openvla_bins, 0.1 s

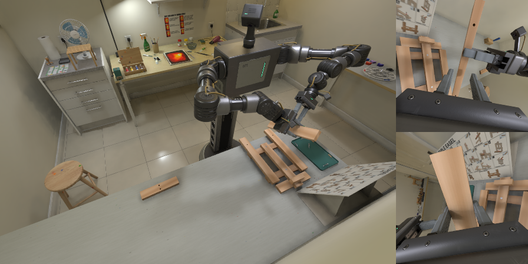R 490 -8 886, 80 44 40, -49 87 4, 50. L 514 -79 928, -49 87 3, -81 -44 -40, 40. Base. Camera 975, -2 -69 -73

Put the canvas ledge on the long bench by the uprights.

128 128 128 128 128 128 92 128 128 128 128 128 128 92 128 128 128
